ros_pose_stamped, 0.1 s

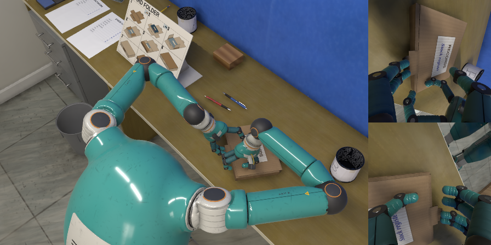R 363 -138 42, -23 22 -95, -69 65 32, 42, tips 0 -29 129, 12 30 131, -12 30 131. L 419 -82 76, 36 -45 -81, 64 -52 57, 79, tips 0 49 146, 12 -48 147, -12 -47 147. Base. Camera -272 -508 1302, 43 42 -80, 62 -78 -7
right_pose: {position: {x: 0.3634, y: -0.1376, z: 0.0420}, orientation: {x: 0.392, y: -0.906, z: -0.147, w: 0.062}}
right_gripper: {position: 0.0415}
right_thumb: {thumb_x: 0.0000, thumb_y: -0.0288, thumb_z: 0.1291}
right_index: {index_x: 0.0115, index_y: 0.0299, index_z: 0.1307}
right_middle: {middle_x: -0.0115, middle_y: 0.0297, middle_z: 0.1305}
left_pose: {position: {x: 0.4189, y: -0.0825, z: 0.0762}, orientation: {x: 0.867, y: 0.394, z: 0.074, w: 0.296}}
left_gripper: {position: 0.0790}
left_thumb: {thumb_x: 0.0000, thumb_y: 0.0488, thumb_z: 0.1456}
left_index: {index_x: 0.0115, index_y: -0.0478, index_z: 0.1469}
left_middle: {middle_x: -0.0115, middle_y: -0.0469, middle_z: 0.1469}
base: {forward: 0.0000, left: 0.0000, turn_left: 0.000}

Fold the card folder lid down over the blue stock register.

right_pose: {position: {x: 0.3641, y: -0.1383, z: 0.0345}, orientation: {x: 0.392, y: -0.903, z: -0.160, w: 0.070}}
right_gripper: {position: 0.0482}
right_thumb: {thumb_x: 0.0000, thumb_y: -0.0358, thumb_z: 0.1311}
right_index: {index_x: 0.0115, index_y: 0.0301, index_z: 0.1308}
right_middle: {middle_x: -0.0115, middle_y: 0.0302, middle_z: 0.1306}
left_pose: {position: {x: 0.4189, y: -0.0825, z: 0.0732}, orientation: {x: 0.867, y: 0.394, z: 0.073, w: 0.295}}
left_gripper: {position: 0.0788}
left_index: {index_x: 0.0115, index_y: -0.0485, index_z: 0.1472}
left_middle: {middle_x: -0.0115, middle_y: -0.0472, middle_z: 0.1469}
base: {forward: 0.0001, left: 0.0001, turn_left: 0.001}
